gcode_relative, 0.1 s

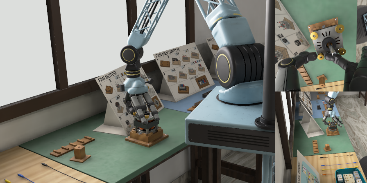R 566 -246 918, 0 0 -100, -83 56 0, 21, tips 0 -24 158, 30 124 157, 0 21 160, -30 122 160. Base. Camera -184 1257 1524, 42 -86 -29, -90 -42 -6

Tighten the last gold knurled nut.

G91 G1 X0.0 Y0.0 Z0.0 A0.0 B0.0 C0.0 S13.8
M100 (thumb) 0.0 -2.7 0.1
M100 (middle) 0.0 -3.6 0.1
